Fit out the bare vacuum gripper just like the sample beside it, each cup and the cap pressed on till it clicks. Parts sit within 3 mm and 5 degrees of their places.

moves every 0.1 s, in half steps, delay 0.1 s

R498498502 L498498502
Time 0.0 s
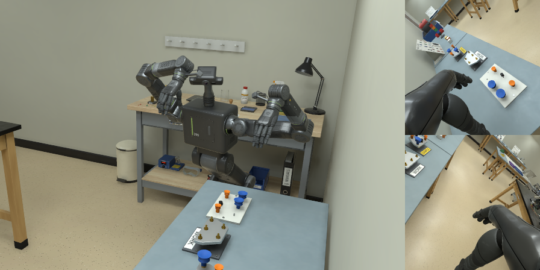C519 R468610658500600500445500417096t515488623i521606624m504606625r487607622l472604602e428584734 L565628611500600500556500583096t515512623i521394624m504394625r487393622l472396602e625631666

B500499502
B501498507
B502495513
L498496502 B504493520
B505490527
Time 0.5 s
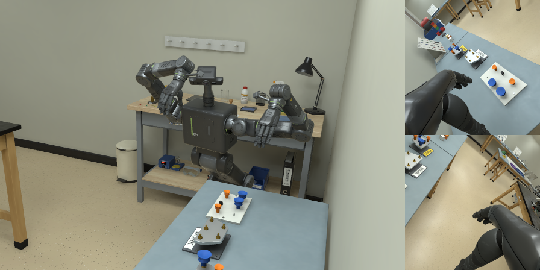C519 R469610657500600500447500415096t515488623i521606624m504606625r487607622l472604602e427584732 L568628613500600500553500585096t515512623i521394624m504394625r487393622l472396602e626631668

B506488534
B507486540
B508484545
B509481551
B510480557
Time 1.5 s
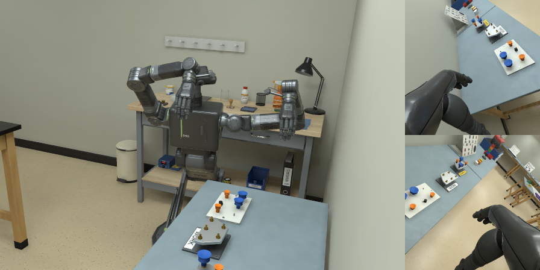C519 R487610644500600500483500401096t515488623i521606624m504606625r487607622l472604602e420584700 L596628641500600500517500599096t515512623i521394624m504394625r487393622l472396602e628631712

B515472580
B516471583
B516470585
B516471584
B516471584
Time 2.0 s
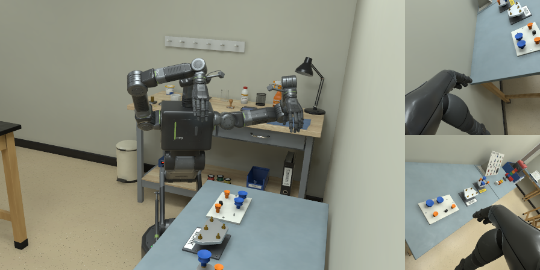C519 R505610640500600500514500401096t515488623i521606624m504606625r487607622l472604602e424584673 L609628670500600500486500599096t515512623i521394624m504394625r487393622l472396602e619631747

B517470586
B517470585
B516470584
B515471582
B515472580
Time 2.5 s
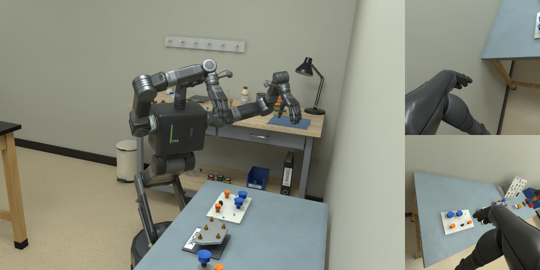C519 R523610641500600500544500410096t515488623i521606624m504606625r487607622l472604602e436584647 L612628702500600500456500590096t515512623i521394624m504394625r487393622l472396602e598631778

B515473577
B514474574
B514475571
B513477566
B511478562
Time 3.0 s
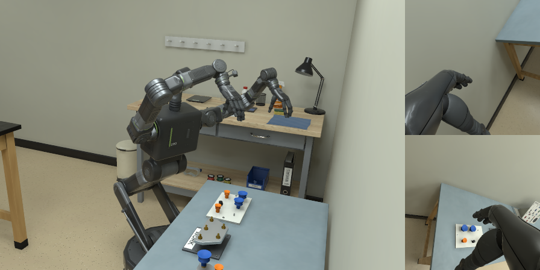C519 R539610647500600500567500426096t515488623i521606624m504606625r487607622l472604602e454584628 L607628730500600500433500574096t515512623i521394624m504394625r487393622l472396602e572631800

B510480557
B509482551
B508484545
B507486539
B506488533
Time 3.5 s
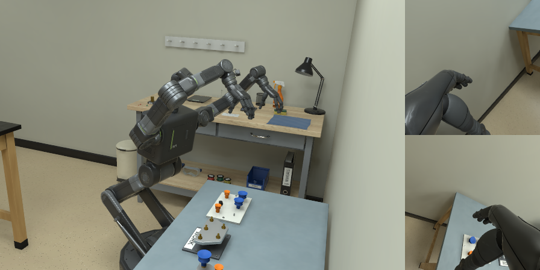C519 R548610654500600500580500441096t515488623i521606624m504606625r487607622l472604602e469584618 L599628749500600500420500559096t515512623i521394624m504394625r487393622l472396602e549631810

B505490527
B504492521
B502495514
B501498507
R496498501
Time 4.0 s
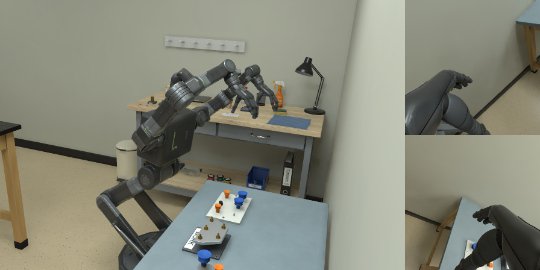C519 R551610657500600500585500447096t515488623i521606624m504606625r487607622l472604602e477584614 L595628756500600500415500553096t515512623i521394624m504394625r487393622l472396602e539631813

hold
hold
hold
hold
Rr500498500
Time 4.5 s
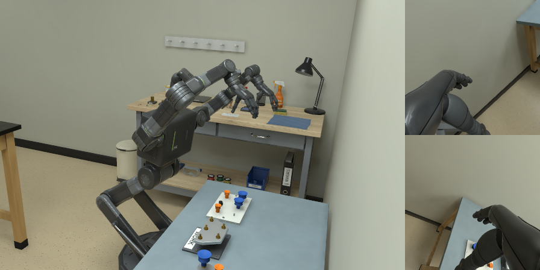C519 R551610657500600500585500447096t515488623i521606624m504606625r487607622l472604602e477584614 L595628756500600500415500553096t515512623i521394624m504394625r487393622l472396602e538631813

Ri501500500m501500500r500475500l501490505
Ri502500500m502500500r501445484l504460505
Ri502500500r502442458l507438483
Rr502464448l506450456
Rr501489463l503478457
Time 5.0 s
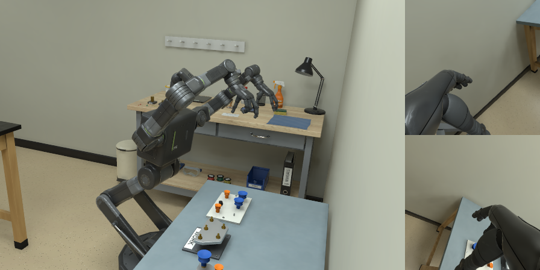C519 R551610657500600500585500447096t515488623i523605624m506606625r489544592l478548597e477584614 L595628756500600500415500553096t515512623i521394624m504394625r487393622l472396602e538631813

Rr501499485l500499478
Rl500500494
R497502496t500503501i500494501m500497500r500500499l500500496
R494512487500502500500t500509501i500488501m500491500
R487528474500504500500t500512501i501486501m500488500
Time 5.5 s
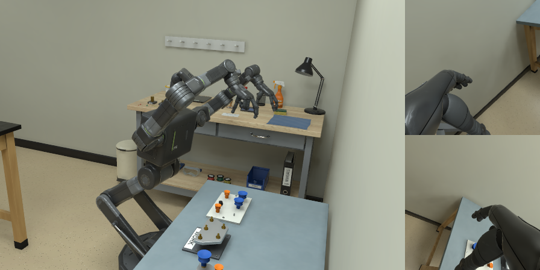C519 R551611657500600500585500447096t515489624i523601625m506604625r490540566l478538561e477584614 L595628756500600500415500553096t515512623i521394624m504394625r487393622l472396602e538631813

R482548457500508498500t500512500i501488500m500488500
R477568443500512498500t500511500i500489500m500488500
R474580434500512500500t500512500i500489500m500488500
R471584430500514502500t500514500i500489500m501488500
R471586430500514500500t500512500i500495500m501488500
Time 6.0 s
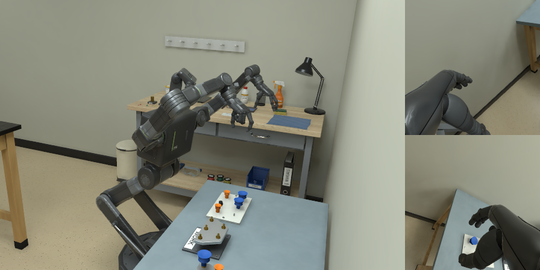C519 R547627644500600500580500441058t515509624i524581626m506584625r490540566l478539560e473590603 L595628756500600500415500553096t515512623i521394624m504394625r487393622l472396602e538631813

R471586430500514500500t500504500i500495500m500495500e470536447
R471588428500514500500t500502500m500495500e468538449
R471588428500514500500t500499500i500499500m500499500e469540453
R473588430500512500500t500509499i499495499m500495499r500500499l501501499e469544455
R473588430500512500500t500502500i500499500m500499500r501500500
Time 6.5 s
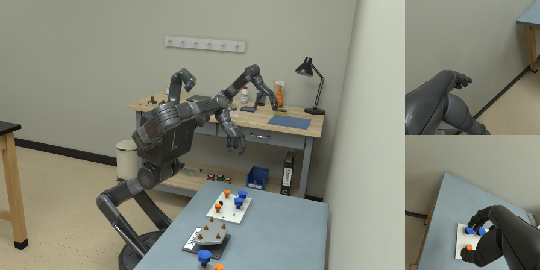C519 R540649626501600500572500431042t515517624i524575626m507575625r490540566l478539560e465600589 L595628756500600500415500553096t515512623i521394624m504394625r487393622l472396602e538631813

R473588432500514500500t500506499i500497499m500497499r500500499
R472586434500514500500t500498500i500502500m500501500r500500501
R474584438500512500500
R475580443500510500500
R482562459500508500500
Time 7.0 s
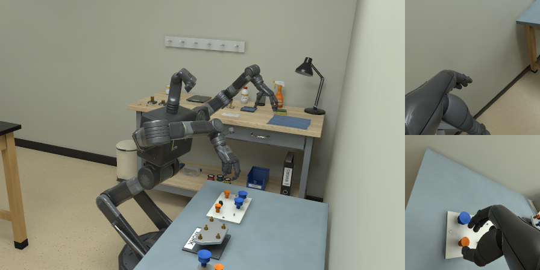C519 R534672609500600500564500424038t515520624i523574625m506573625r490540566l479540559e457612578 L595628756500600500415500553096t515512623i521394624m504394625r487393622l472396602e538631813

R489540476
R494518489
hold
R498500498
hold
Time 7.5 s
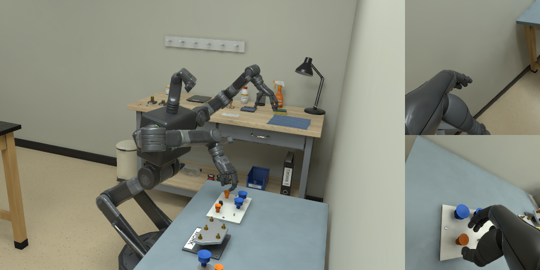C519 R532679605500600500562500422039t515520624i523574625m506573625r490540567l479540559e455618575 L595628756500600500415500553096t515512623i521394624m504394625r487393622l472396602e538631813

hold
R498498500500502500500
R498500500
R500510498500500500500e505496503
R500520498e506504501
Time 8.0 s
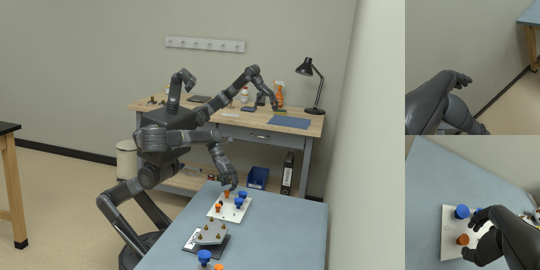C519 R532680605500600500562500421039t515520624i523574625m506573625r490540567l479540559e455618575 L595628756500600500415500553096t515512623i521394624m504394625r487393622l472396602e538631813

R500526498e508512499
R498528500t500503500i500497500m500497500e506510497
R498522498t500504500i500496500m500496500e506510499
R498512498t500504500i500496500m500496500e504506499
R498506498t500504500i500496500m500496500
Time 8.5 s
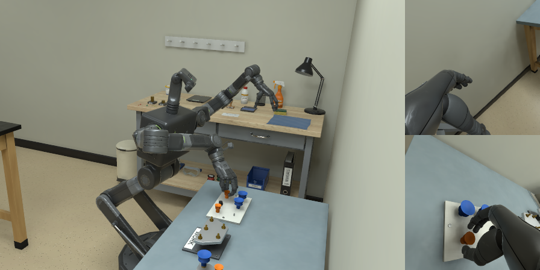C519 R532686605500600500562500422033t515523624i523571625m506570625r490540567l479540559e456620575 L595628756500600500415500553096t515512623i521394624m504394625r487393622l472396602e538631813

Ri500496500m500496500
Rt500503500i500496500m500496500
Rt500503500i500496500m500496500
Rt500503500i500496500m500496500
Rt500503500i500496500m500496500
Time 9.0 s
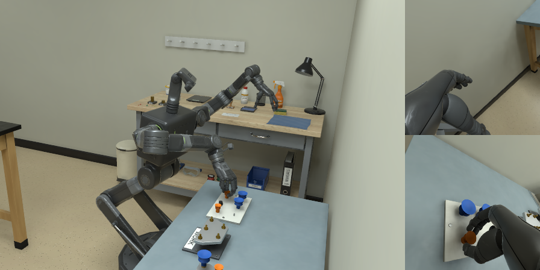C519 R533687605500600500562500422022t515527624i523565625m506564625r490540567l479540559e457621575 L595628756500600500415500553096t515512623i521394624m504394625r487393622l472396602e538631814

R498498500t500504500i500496500m500496500
Rt499499500i500496500m500496500
Rt500502500i500499500m500499500r500500499
R496496499t500507498i500499499m500499499r500500498l500500499
Rt501513496i499497498m500497498r500500497l500500497
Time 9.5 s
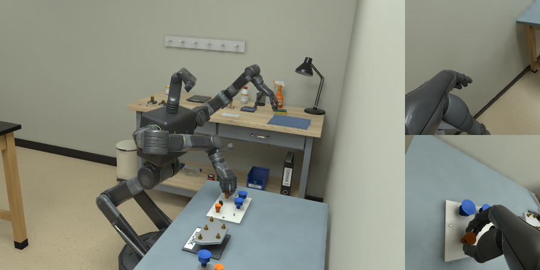C519 R533687605500600500562500422018t515528625i524561626m506561625r490540566l479540559e457620575 L595628756500600500415500553096t515512623i521394624m504394625r487393622l472396602e538631814

Rt501512497r500500497
Ri499494499m499494498r500500497l501500498
Rt501509498r500500497l501501498
Rr500500497l501501498
R498492498r500500497l500500498
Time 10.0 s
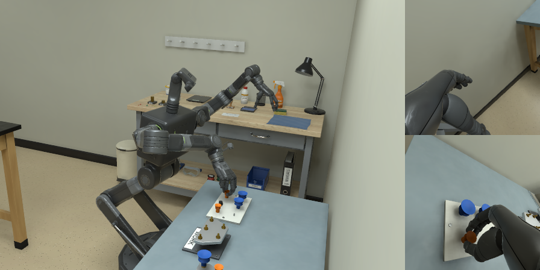C519 R532686605500600500562500422014t516531624i523561625m506560625r490540561l479540555e457620575 L595628756500600500415500553096t515512623i521394624m504394625r487393622l472396602e538631814

R498482498m500496498r500500497l500500498
R497470496t500510497i499494498m500495498l500500498
R496464491
R492462469500502500500r500501498l500501498
R490462443
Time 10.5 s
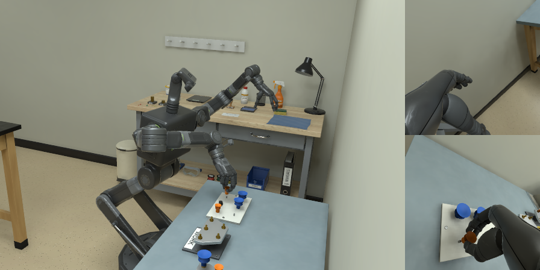C519 R532681604500600500562500422013t515531624i523560625m506560625r490540558l479540552e455619575 L595628756500600500415500553096t515512623i521394624m504394625r487393622l472396602e538631814

R487464419500502500500
R486466401500504500500r499502499
R485470393
R484472391500504500500e446510494
R485474393e455510496
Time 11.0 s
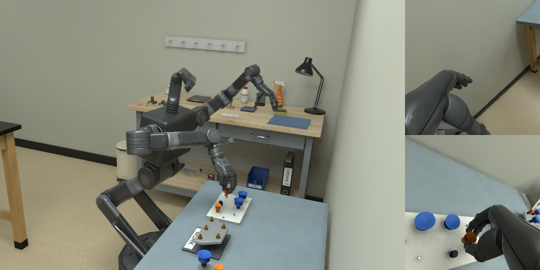C519 R529672581500600500560500420013t515532624i523560625m506559625r490542556l478541551e441621572 L595628756500600500415500553096t515512623i521394624m504394625r487393622l472396602e538631814

R486474391500504498500e461510497
R484478391
R484480389498504500500
R484484391498504500500
R486486389
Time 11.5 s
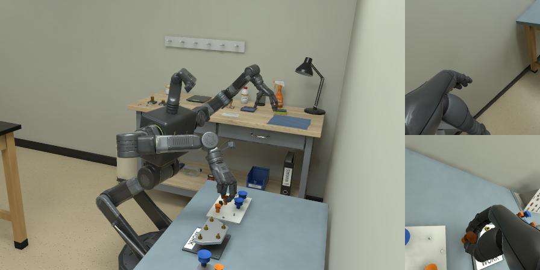C519 R526667553500600500558501418013t515532624i523560625m506559625r490542556l478541551e432623571 L595628756500600500415500553096t515512623i521394624m504394625r487393622l472396602e538632813

R485494393500504498500
R486500401
R488508425498504498500
R493514450e508502499
R495514474
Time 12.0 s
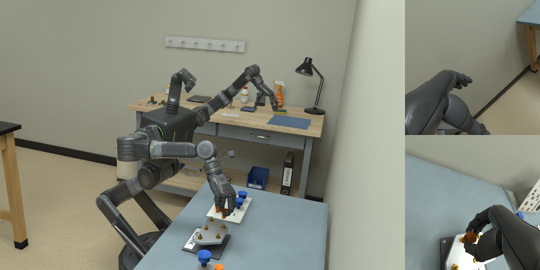C519 R523667529500600500555500417013t515532624i523560625m506559625r490542556l478541551e433626571 L595628756500600500415500553096t515512623i521394624m504394625r487393622l472396602e538632813

hold
R498502498500500500500
hold
hold
R500502502
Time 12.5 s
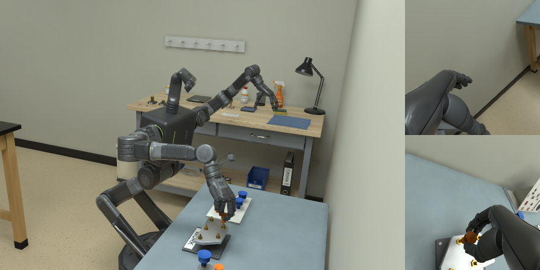C519 R523669527500600500555500417015t515530624i523560625m506560625r490542556l478541551e433626571 L595628756500600500415500553096t515512623i521394624m504394625r487393622l472396602e538631814

R502508502
R500512502
R498512502t502512497r500501500
R498508500
R498506500
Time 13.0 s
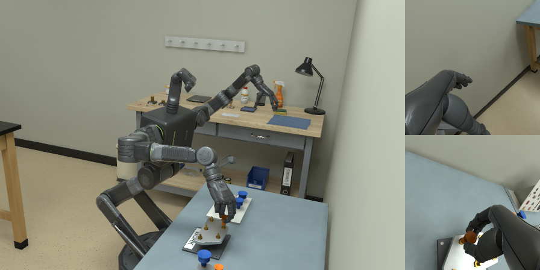C519 R523672527500600500555500417015t515530624i523561625m506560625r490543556l478541551e433627570 L595628756500600500415500553096t515512623i521394624m504394625r487393622l472396602e538631814

hold
hold
hold
R500506500t502519495i499491497m500492497
R498512500t503528490i498486495m500488495
R498518500t503528489m500487494
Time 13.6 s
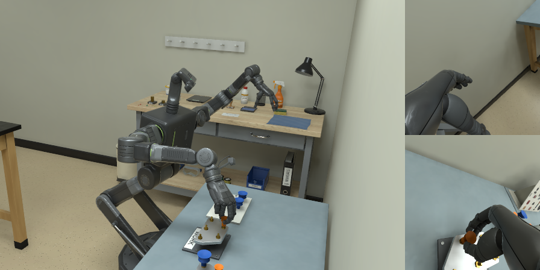C519 R523673527500600500555500417015t515530624i523561625m506560625r490543556l478541551e433628570 L595628756500600500415500553096t515512623i521394624m504394625r487393622l472396602e538631814

R498520500t503528489i498486495
R500524500m499487494
R500526500
hold
hold
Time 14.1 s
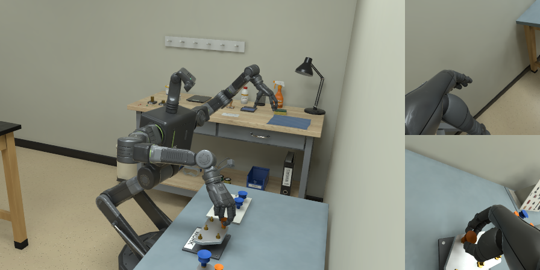C519 R523674527501600499555499416014t515531624i524559625m506560624r490543556l478541551e433628570 L594628756500600500415500553096t515512623i521394624m504394625r487393622l472396602e538631813

R500514498
R500504498
R500496498
R500490500
R500488500
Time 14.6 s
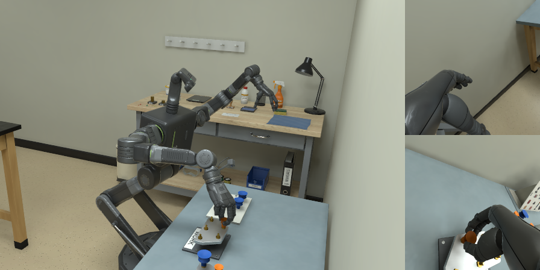C519 R523674527500600500555500417014t515530624i525559625m506559625r490543556l478541551e433628570 L595628756500600500415500553096t515512623i521394624m504394625r487393622l472396602e538632813

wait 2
R500494500t502522493i497490497m499490496
R500496500t501508498i499497499m500497499
Rt500499500i500501500m500501500
Rt500499500
R500496500t500499500i500502500m500502500
R500492500t500499500i500502500m500502500
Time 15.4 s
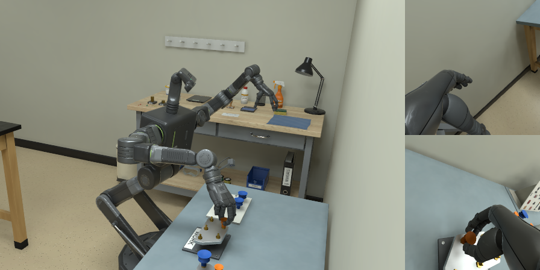C519 R523674527500600500555500417019t515527625i525561625m506561625r490543556l478541551e433628570 L595628756500600500415500553096t515512623i521394624m504394625r487393622l472396602e538631814

R498480502t500496499i500506500m500506500r500499501l500499501
R499468504t500499499i500503500m500503500r500498503l500498502
R499464518t500497499i500505500m500505500r500497503l501497503
R499468539t500499500r500499506l501499505
R498480569t500500501i499503500
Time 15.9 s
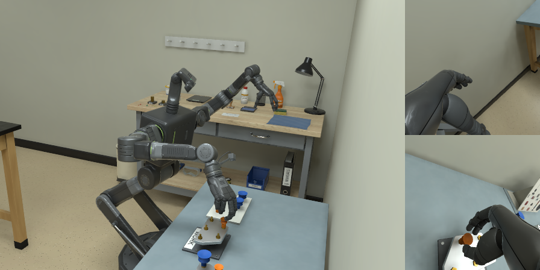C519 R523668530500600500555500417028t515524624i524567625m506567625r490540559l479539554e433627571 L595628756500600500415500553096t515512623i521394624m504394625r487393622l472396602e538631814

R499494594r500499503l500500502e487486504
R499504606t500501500r500500502l500500502
R499512608r500500502
R501518608
R502522609r500500502l500500502
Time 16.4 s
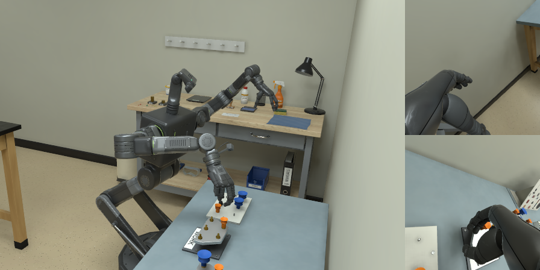C519 R524668554501600499555499417029t515524624i524569625m506569625r490540565l479539558e430624571 L595628756500600500415500553096t515512623i521394624m504394625r487393622l472396602e538632813

R501526608
R501528604
R500532600e535486504
R500532587
R500528565
